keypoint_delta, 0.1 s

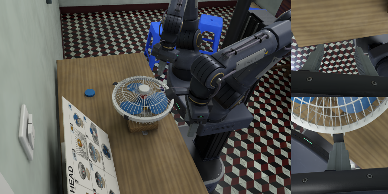R 129 695 877, -10 98 -18, -87 0 49, 0. L 195 607 503, 0 100 0, -2 0 100, 55. Base. Camera 1678, 6 70 71, 100 -9 0

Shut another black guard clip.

R500503500504499497496499501 L500500500 B500500500
